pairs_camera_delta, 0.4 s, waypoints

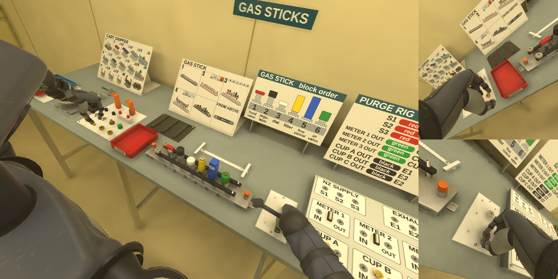R 240 296 689, -8 75 66, 58 -50 64, 8, tips 17 30 124, 15 62 125, 6 43 71, -10 40 63, -21 39 57. L -436 -79 771, -7 75 66, -51 54 -67, 8, tips 15 -30 124, 15 -64 125, 6 -43 74, -10 -40 66, -22 -39 59. Base. Camera 1520, 8 -75 -66

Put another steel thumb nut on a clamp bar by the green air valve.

R: position x=-12 y=-50 z=-19 rotation rx=+0.3 ry=-0.4 rz=-1.1 grip=-8 thumb thumb_x=+3 thumb_y=+32 thumb_z=-14 index index_x=+6 index_y=-30 index_z=-14 middle middle_x=+0 middle_y=+0 middle_z=-4 ring ring_x=+0 ring_y=+0 ring_z=-4 little little_x=+0 little_y=+0 little_z=-2 | L: position x=+0 y=+0 z=+0 thumb thumb_x=+0 thumb_y=+0 thumb_z=+0 index index_x=+0 index_y=+0 index_z=+0 middle middle_x=+0 middle_y=+0 middle_z=+1 ring ring_x=+0 ring_y=+0 ring_z=+0 little little_x=+0 little_y=+0 little_z=+0 | base forward=+0 left=+0 turn_left=+0.0
